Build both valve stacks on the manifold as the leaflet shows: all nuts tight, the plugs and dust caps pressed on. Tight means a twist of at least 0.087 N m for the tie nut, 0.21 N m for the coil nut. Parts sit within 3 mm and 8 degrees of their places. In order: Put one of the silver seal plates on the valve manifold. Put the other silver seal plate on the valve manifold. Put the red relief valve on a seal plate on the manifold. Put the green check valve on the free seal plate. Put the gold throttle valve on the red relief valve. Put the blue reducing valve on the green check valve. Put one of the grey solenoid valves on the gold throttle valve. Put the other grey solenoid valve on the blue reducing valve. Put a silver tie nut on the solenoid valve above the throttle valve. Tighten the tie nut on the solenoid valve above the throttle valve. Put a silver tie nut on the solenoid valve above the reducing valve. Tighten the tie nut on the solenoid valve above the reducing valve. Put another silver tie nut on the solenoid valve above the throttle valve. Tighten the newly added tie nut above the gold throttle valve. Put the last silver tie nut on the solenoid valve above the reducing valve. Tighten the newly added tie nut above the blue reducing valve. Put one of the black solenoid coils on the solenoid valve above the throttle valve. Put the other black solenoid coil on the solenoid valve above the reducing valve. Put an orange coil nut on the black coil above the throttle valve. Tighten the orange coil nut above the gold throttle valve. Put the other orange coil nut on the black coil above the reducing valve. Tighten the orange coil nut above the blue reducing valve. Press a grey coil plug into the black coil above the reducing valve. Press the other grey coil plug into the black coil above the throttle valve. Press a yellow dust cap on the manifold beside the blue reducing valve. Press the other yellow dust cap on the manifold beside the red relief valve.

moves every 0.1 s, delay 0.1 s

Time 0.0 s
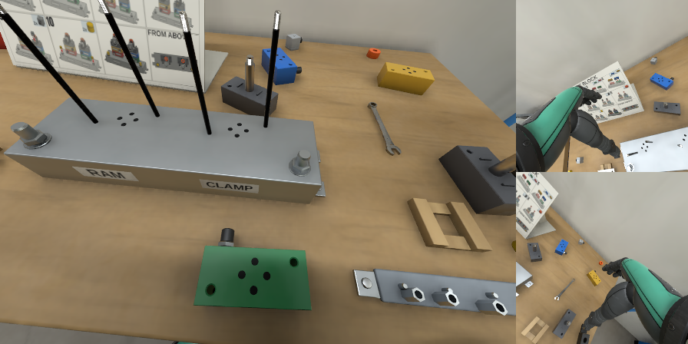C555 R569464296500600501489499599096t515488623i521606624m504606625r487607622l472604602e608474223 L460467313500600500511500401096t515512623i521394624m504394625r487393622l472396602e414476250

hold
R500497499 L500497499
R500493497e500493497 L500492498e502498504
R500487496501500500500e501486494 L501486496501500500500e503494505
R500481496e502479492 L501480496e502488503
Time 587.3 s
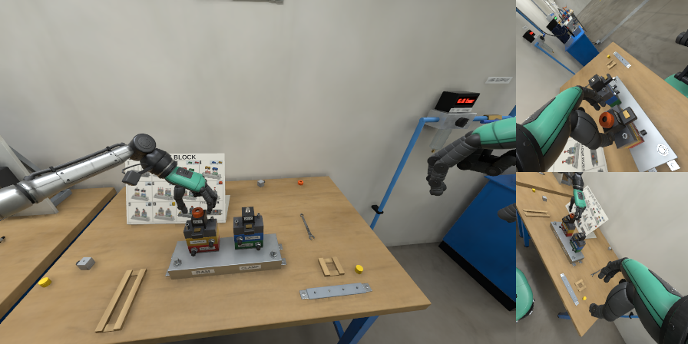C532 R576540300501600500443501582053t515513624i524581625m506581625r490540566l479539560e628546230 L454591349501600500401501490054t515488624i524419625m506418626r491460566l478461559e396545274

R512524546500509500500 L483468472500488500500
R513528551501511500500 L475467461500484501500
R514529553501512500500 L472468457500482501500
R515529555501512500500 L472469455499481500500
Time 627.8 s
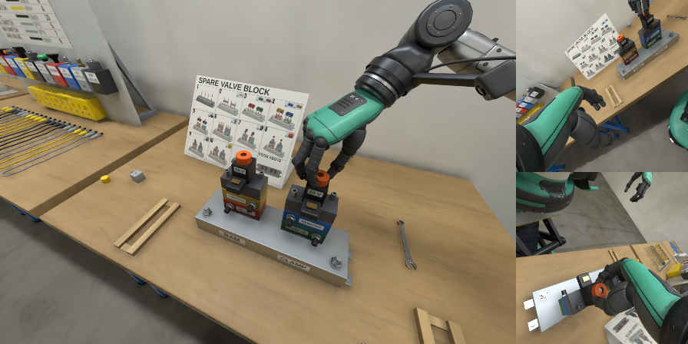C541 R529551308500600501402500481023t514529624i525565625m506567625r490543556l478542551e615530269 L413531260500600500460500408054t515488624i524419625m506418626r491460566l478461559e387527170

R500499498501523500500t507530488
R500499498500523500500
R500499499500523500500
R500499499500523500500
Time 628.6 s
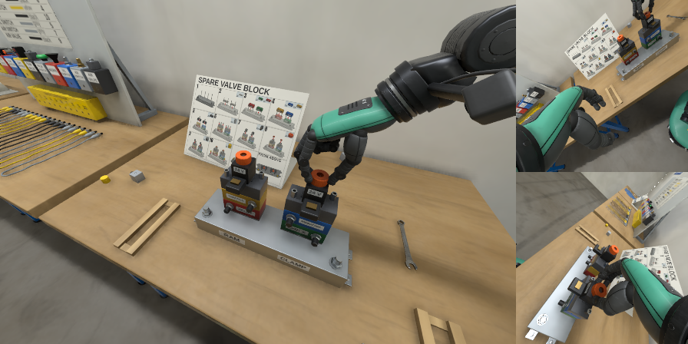C541 R529550308500600501411500545023t515529624i525565626m505567625r490543556l478542551e621529259 L413531260500600500460500408054t515488624i524419625m506418626r491460566l478461559e387527170

R499499499501523499500
R499499499500523500500e500494500
R500499499500523500500t505531488i497483495m501485494
R499499499500523500500
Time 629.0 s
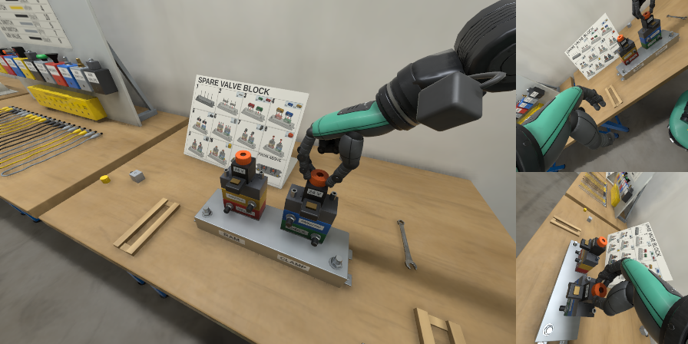C541 R529550308500600501430499572023t516529624i525566625m505567625r490543556l478542551e621527259 L413531260500600500460500408054t515488624i524419625m506418626r491460566l478461559e387527170

R499499499500523499500t505531487i496482494m500484493
R499499499500523499500
R499499499500523499500t506530488i496483494m499485494
R499499499500523500500
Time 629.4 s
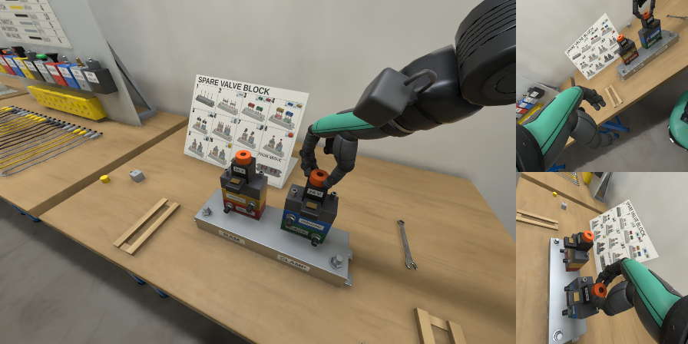C541 R529550308501600501457500590023t516528624i524565626m505567625r490543556l478542551e618525263 L413531260500600500460500408054t515488624i524419625m506418626r491460566l478461559e387527170

R499499499500523500500e489490515
R499499499500523499500
R499499500500523499500
R499499500500523499500e484488517
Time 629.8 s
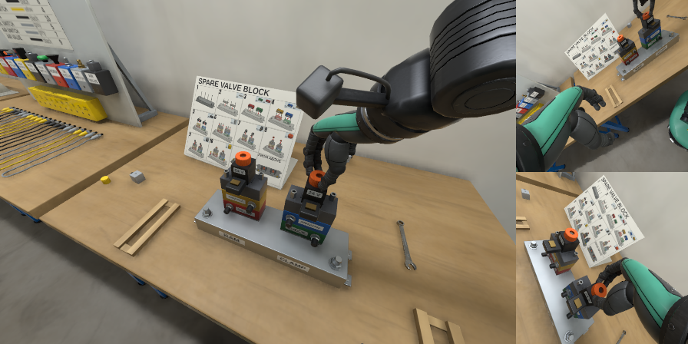C541 R528551308501600501489500599023t517528624i523566626m505567625r490543556l478542551e613522269 L413532260500600500460500408054t515488624i524419625m506418626r491460566l478461559e387527170

R499499500500523499500t503530488i498483494
R499499500500522499500
R499499500500514499500
hold
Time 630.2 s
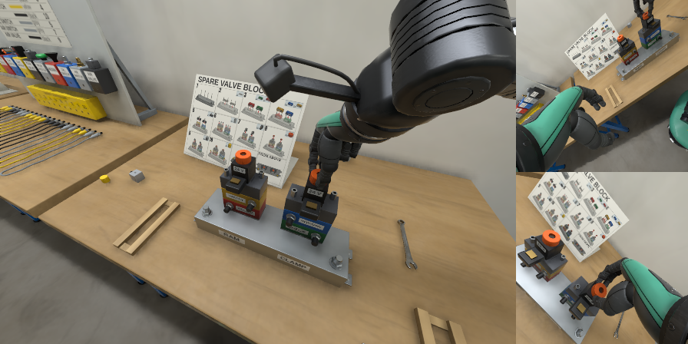C541 R528550308501600500516499599023t515528624i524565626m505567625r490543556l478542551e608518274 L413531260500600500460500408054t515488624i524419625m506418626r491460566l478461559e387527170

R500499500500501500500
hold
Rt504523492i498488496m500489496
Rt501508498i499496499m500496499
Rt500499500i500501500m500501500
Rt500499500i500501500m500501500
Rt500499500i500502500m500502500
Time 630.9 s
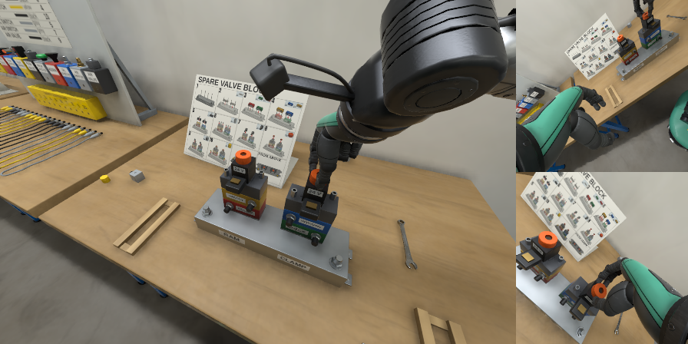C541 R528550308501600500518499598027t515526625i524567626m505569626r490543556l478542551e607518275 L413531260500600500460500408054t515488624i524419625m506418626r491460566l478461559e387527170

Rt500499500i500502500m500502500
Rt500495500i500506500m500506500r500499501l500499501
Rt501490500i500509500m501509500r500497503l500500503
Rt500492500m501506500r500498506l500499504
Rt500496500i499504500r500499504l501497504
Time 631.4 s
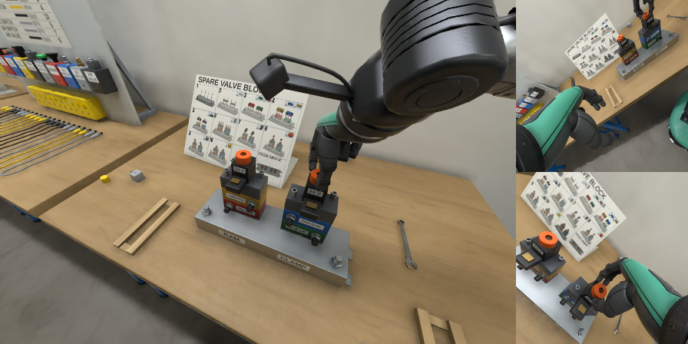C541 R528550308501600500518499598041t515519625i524574626m506576626r490541558l478541553e607517275 L413531260500600500460500408054t515488624i524419625m506418626r491460566l478461559e387527170

Rr500500503l501498504
Rr500500502
Rr500500502l500500503
Rr500500502
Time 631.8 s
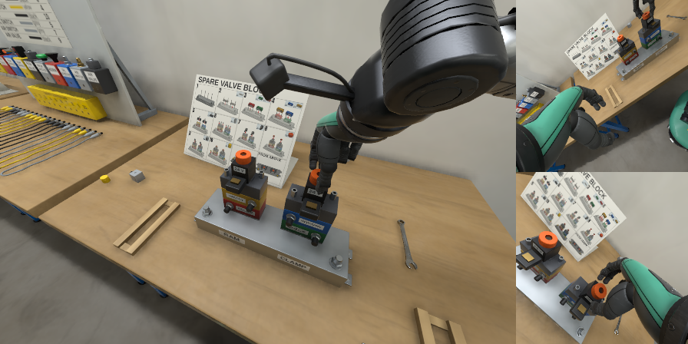C541 R528550308501600500518499598045t515517625i523576626m506577626r490540563l478539559e607517275 L413531260500600500460500408054t515488624i524419625m506418626r491460566l478461559e387527170

Rr500500502
Rr500500502
Rr500500502
R500500500500499500500
R500500499499494500500
R500499499499487500500
R501499499500479500500
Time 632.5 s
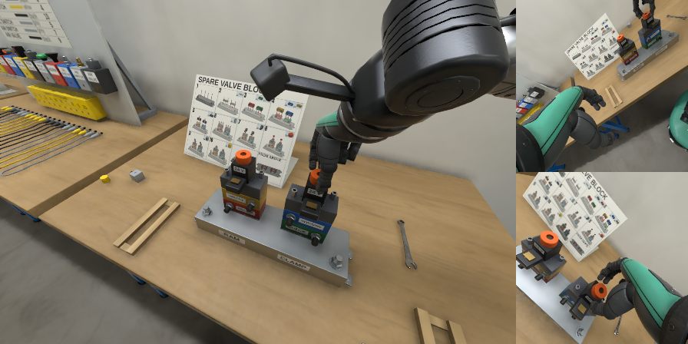C541 R528550308501600500512500599045t515517625i523576626m506577626r490540566l478539559e609519274 L413531260500600500460500408054t515488624i524419625m506418626r491460566l478461559e387527170

R501500500500472501500
R501500500500463501500
R501500499500457501500e523515471
R501500499500453501500
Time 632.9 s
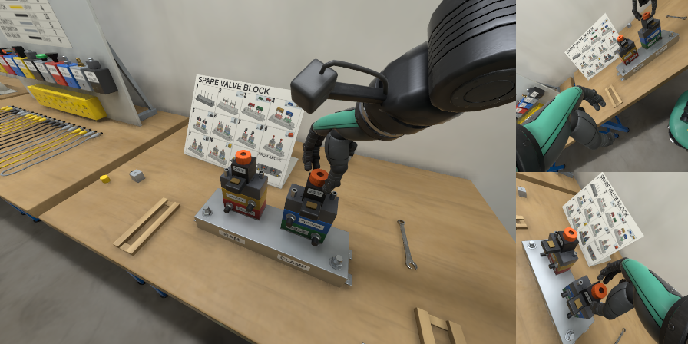C541 R528550308502600500468500595045t515517625i523576626m506577626r490540566l478539559e617525264 L413531260500600500460500408054t515488624i524419625m506418626r491460566l478461559e387527170

R501499499500452501500
R501499500500451501500
R501500500499451501500
R501500501499451501500e496501509
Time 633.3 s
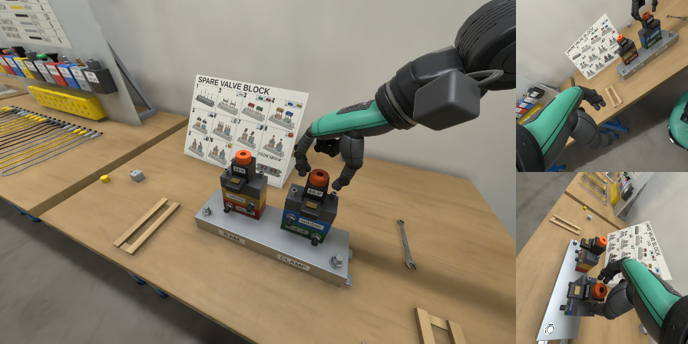C541 R529550308502600502415501552045t515517625i523576626m506577626r490540566l478539559e620529260 L413531260500600500460500408054t515488624i524419625m506418626r491460566l478461559e387527170

R501500501499451501500
R501499501500451501500
R500500501499451501500
R500500502499451500500
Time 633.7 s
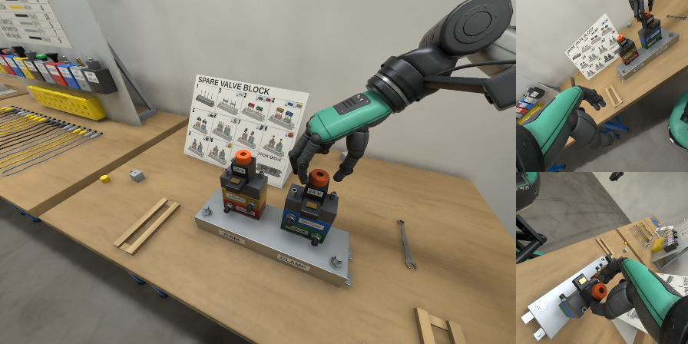C541 R529550308500600502401500484045t515517625i523576626m506577626r490540566l478539559e615529269 L413531260500600500460500408054t515488624i524419625m506418626r491460566l478461559e387527170

R500500502500452500500
R500500501500455500500e472499529
R500500500500460500500
R501499500500468499500
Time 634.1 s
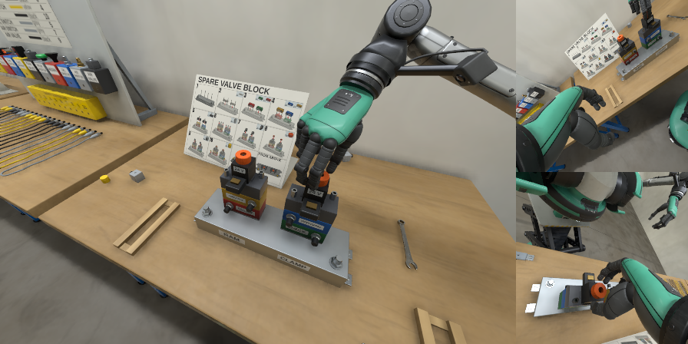C541 R529550308498600501432500427045t515517625i523576626m506577626r490540566l478539559e603530281 L413531260500600500460500408054t515488624i524419625m506418626r491460566l478461559e387527170

R501500501500475499500
R500500501500483499500
R500500500500490499500t500503500i500496500m500496500
Rt500509500i500491500m500491500
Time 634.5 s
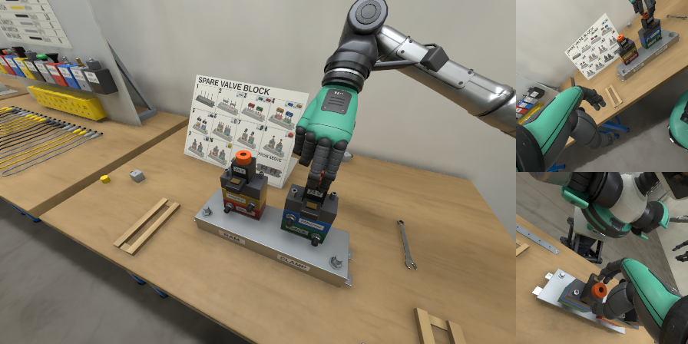C541 R529550309499600500459500409045t515517625i523576626m506577626r490540566l478539559e598530286 L413531260500600500460500408054t515488624i524419625m506418626r491460566l478461559e387527170

R500500500500499500500t500512500i500487500m500487500
Rt500512500i500494500m500489500
Rt500505499m500499499
Rt501506498i499494498m500495497
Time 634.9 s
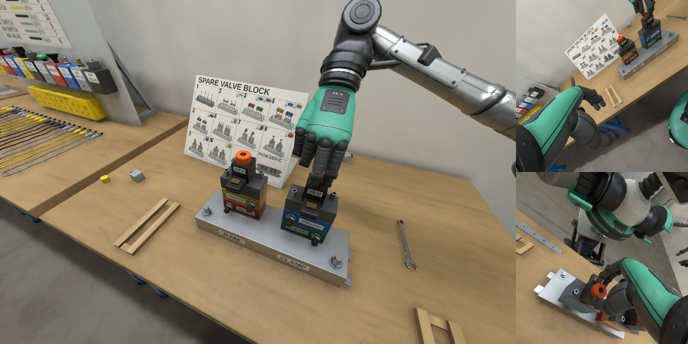C541 R529550309499600500461500408026t515526625i524567626m506568627r490540566l478539559e597530287 L413531260500600500460500408054t515488624i524419625m506418626r491460566l478461559e387527170

Rt502520493i499487496m500488494r500500498l501500498
Rt503530489i498481494m499482493r500500497
Rt504534486i497480493m499480492l501501497
Rt504534485i497480493r500500497
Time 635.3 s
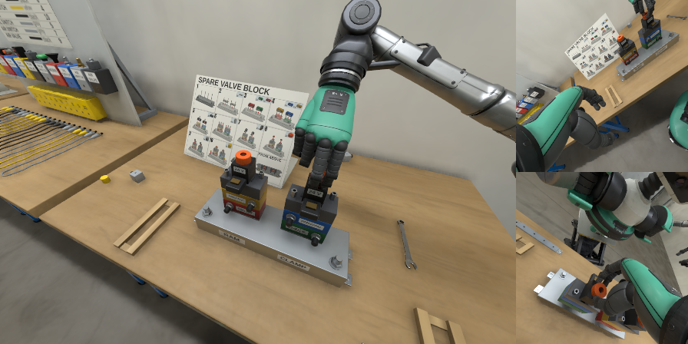C541 R529550309499600500461500408023t515528624i524566625m506567625r490540564l479539558e597530286 L413531260500600500460500408054t515488624i524419625m506418626r491460566l478461559e387527170

Rt505535484m500480492r500500497l500500498
Ri497480493r500500497l500500498
Rr500500497l500500498
Rt504533485i496481493m498480491r500500497l500501498
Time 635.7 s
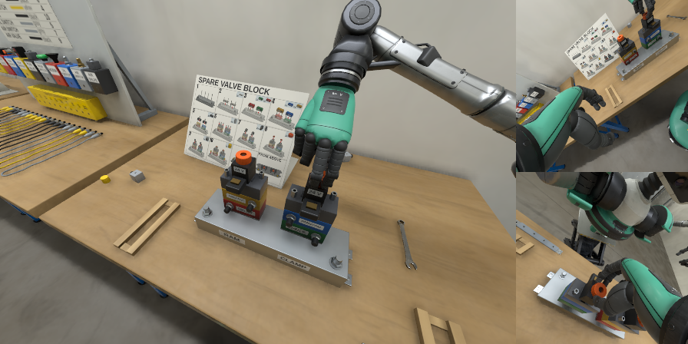C541 R529550309499600500461500408022t515529624i525565625m507567626r491540560l479540555e597530286 L413531260500600500460500408054t515488624i524419625m506418626r491460566l478461559e388527170

Rt504532487m498481492l500501498
R501499500500501500500t503531488i496482494m499482493r500501498l500501498
R501499500500506500500t504530488l500501498
R502499500500512500500i496483494
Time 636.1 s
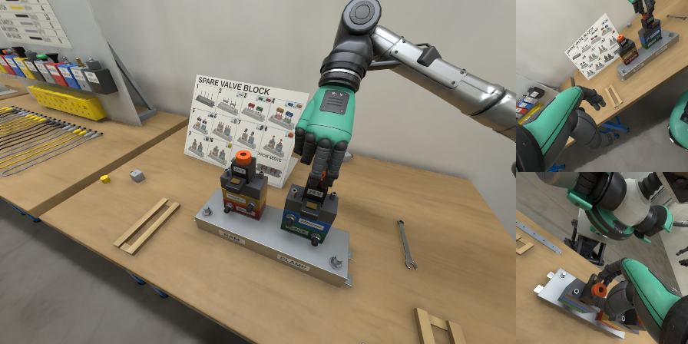C541 R529550309499600500460500408023t515529624i525565625m506567626r491540558l479541552e598530286 L413531260500600500460500408054t515488624i524419625m506418626r491460566l478461559e388527170

R502499500500518500500t504529489m499483493r499501499e513497490
R502499499500522500500t504528489
R501499499500524500500r499501499
R501499499500524500500r500501499
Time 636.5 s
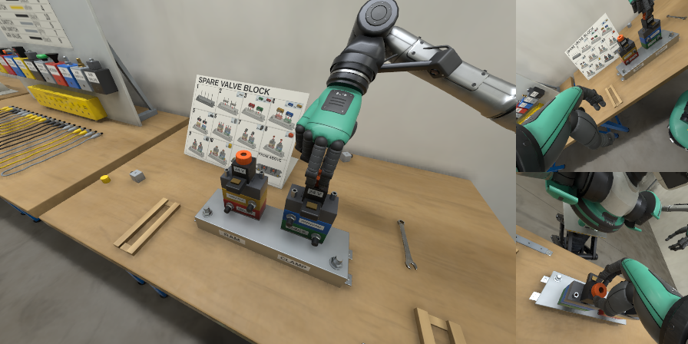C541 R530550308499600500438499422023t514528624i524565626m507567626r490541557l478542551e604530281 L413531260500600500460500408054t515488624i524419625m506418626r491460566l478461559e388527170

R501499499500523500500t505529489r500502499
R501499499500523500500t505530488m499482492
R501499499500523500500
R501499499501524500500e515495482
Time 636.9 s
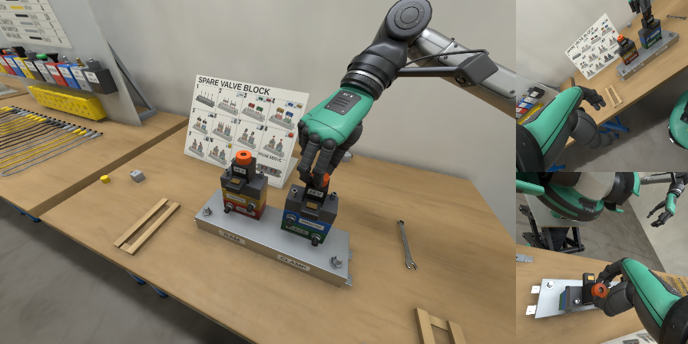C541 R529550308499600500416499446023t515528624i524565626m506567626r490543556l478542551e610531275 L413531260500600500460500408054t515488624i524419625m506418626r491460566l478461559e388527170

R501499499501524500500
R501499499500523500500t505532487i497482493
R501499499500523500500
R501499499500523500500
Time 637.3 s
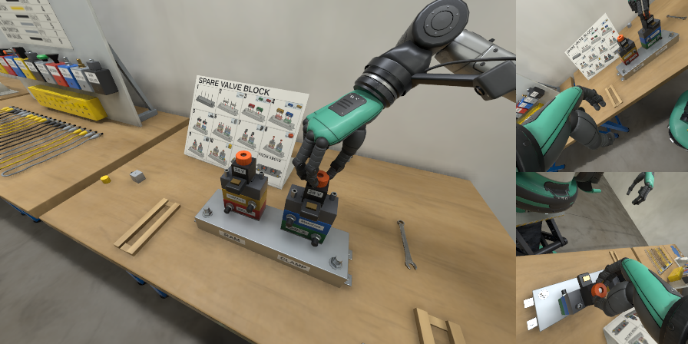C541 R529551308499600501403500477023t515528624i524565625m506567626r490543556l478542551e615530268 L413531260500600500460500408054t515488624i524419625m506418626r491460566l478461559e388527170

R501499498500524500500i497481493m499482492
R501499498500524500500t505533486m499481492
R501499499500523500500
R500499499500523500500t505534485i498479493
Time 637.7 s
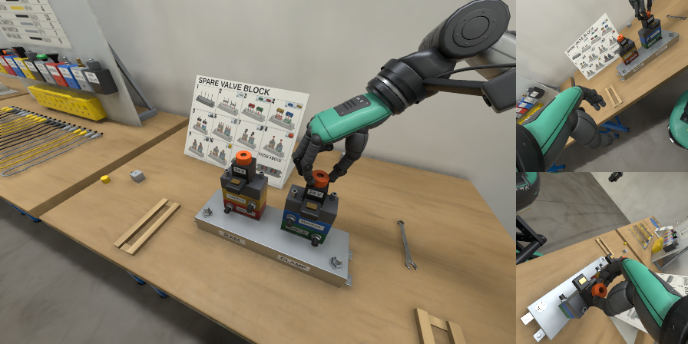C541 R529551308500600501401500510023t515529624i523566625m505567625r490543556l478542551e619530263 L413531260500600500460500408054t515488624i524419625m506418626r491460566l478461559e388527170

R500499499501523500500t504535485
R501499499501523500500
R500499498500523500500t504534485i497480493
R500499499500524500500t505533486i496481493
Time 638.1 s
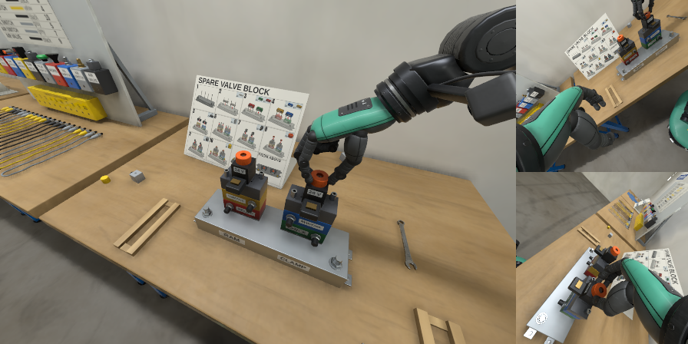C541 R529551308500600501409499541022t514529624i525565625m505567626r490543556l478542551e621529259 L413531260500600500460500408054t515488624i524419625m506418626r491460566l478461559e388527170

R500499500500524500500t507531487i496483494m501482492
R501499500500523499500t508530488i496485494
R502499501500518499500t508529489i497486495e500494501
R502499501500512500500t510528489
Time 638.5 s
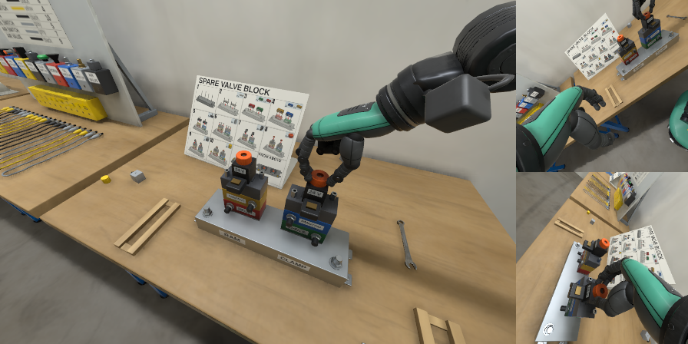C541 R529551308500600501426500568022t510529623i524563625m508569626r490543556l478542551e621528259 L413531260500600500460500408054t515488624i524419625m506418626r491460566l478461559e388527170

R503499502500509500500t511528490
R503499502500509500500
R501500499500497500500m498481492
Rm498482493
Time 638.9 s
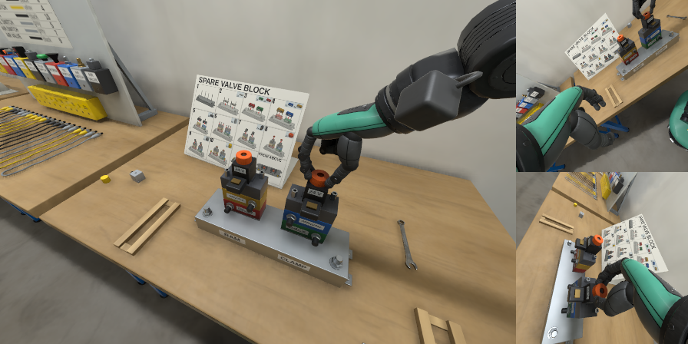C541 R529550308500600501435499576022t515529624i524564625m508568626r490543556l478542551e621527259 L413531260500600500460500408054t515488624i524419625m506418626r491460566l478461559e388527170

Rt505527490
hold
hold
R500499499t504529488i497484494m499482492
hold
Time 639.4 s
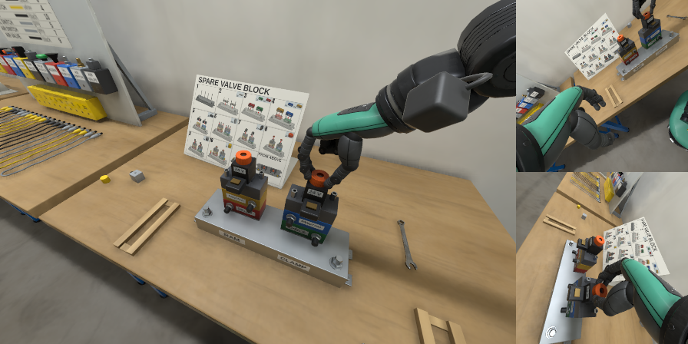C541 R528550308500600501430499572022t516529624i523564625m506567626r490543556l478542551e621527259 L413531260500600500460500408054t515488624i524419625m506418626r491460566l478461559e387527170

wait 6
Rt503522492i499488496m500486495
Rt501508498i500496499m500495499
Rt500499500i500501500m500501500
Rt500499500i499502500m500501500
R500500500t500499500i499502500m500502500
R500500500t500498500i499502500
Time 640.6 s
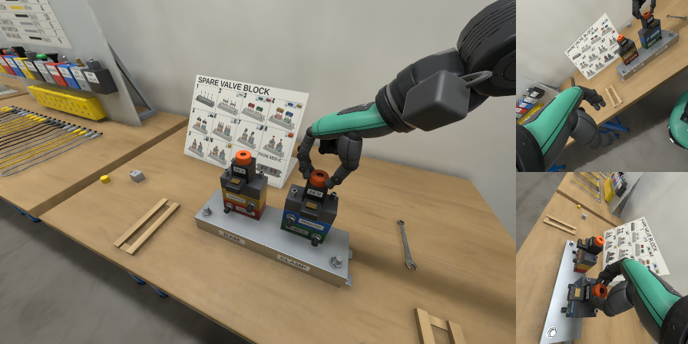C541 R528550308500600501430499572027t516526624i523567626m505570626r490543556l478542551e621527259 L413531260500600500460500408054t515488624i524419625m506418626r491460566l478461559e387527170

Rt500494500i500505500m500505499r500499501l500499501
Rt500490500i500510499m500508499r500499502l500499504
Rt500492500m501506499r500498506l500499503
Ri500505500m501502500r500499504l501499506
Rr500499507
